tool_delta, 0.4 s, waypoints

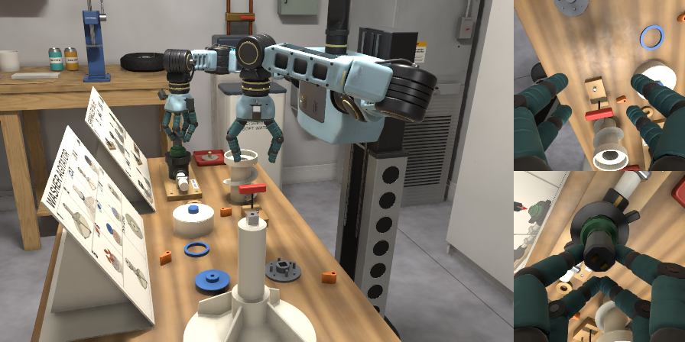R -216 415 1323, 0 100 0, 63 0 77, 21, tips 19 -18 131, 19 19 131, -19 5 130, -19 -4 130. L 2 339 966, 0 100 1, -100 0 -2, 59, tips 19 38 131, 19 -38 131, -19 -38 131, -19 38 131. Base. Camera 568, 1 37 93, 100 -2 0

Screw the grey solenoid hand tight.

R502495499500501539485t500526487i500462477m500466473r500534473 L499500500500500500501t500500500i500500500m500500500r500500500 B500500500
